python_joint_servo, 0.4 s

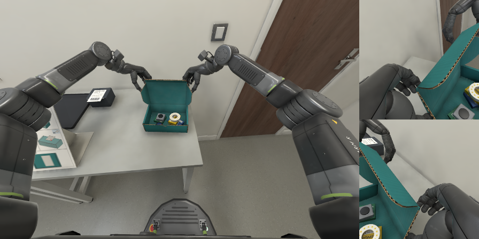R joints 87 24 -73 64 96 -60 10, 620 -37 1032, -18 34 -92, 84 54 3, 47, tips 14 15 124, 21 77 125, 4 77 125, -12 78 121, -27 80 109. L joints 92 38 -82 60 115 -62 -11, 623 178 1032, -19 -33 -92, -82 57 -3, 47, tips 14 -16 124, 21 -78 125, 4 -77 125, -12 -78 122, -28 -80 109. Torso joints 292. Base. Camera 95 2 1380, 66 1 -75, 1 -100 0
right.servo_j([1.523, 0.425, -1.276, 1.124, 1.672, -1.045, 0.168])
right.gripper.move(0.047)
right.move_thumb(0.014, 0.015, 0.124)
right.move_index(0.021, 0.077, 0.125)
right.move_middle(0.004, 0.077, 0.125)
right.move_ring(-0.012, 0.078, 0.121)
right.move_little(-0.027, 0.080, 0.109)
left.servo_j([1.608, 0.655, -1.438, 1.043, 2.013, -1.091, -0.198])
left.gripper.move(0.047)
left.move_thumb(0.014, -0.016, 0.124)
left.move_index(0.021, -0.078, 0.125)
left.move_middle(0.004, -0.077, 0.125)
left.move_ring(-0.012, -0.078, 0.122)
left.move_little(-0.028, -0.080, 0.109)
torso.move(0.292)
base.move(0.000, 0.000, 0.000)

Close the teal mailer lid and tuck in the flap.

right.servo_j([1.520, 0.434, -1.288, 1.187, 1.635, -1.015, 0.220])
right.move_thumb(0.015, 0.015, 0.124)
right.move_middle(0.004, 0.078, 0.126)
left.servo_j([1.618, 0.681, -1.464, 1.125, 2.007, -1.036, -0.158])
left.gripper.move(0.046)
left.move_thumb(0.016, -0.016, 0.125)
left.move_index(0.021, -0.077, 0.125)
left.move_middle(0.004, -0.077, 0.126)
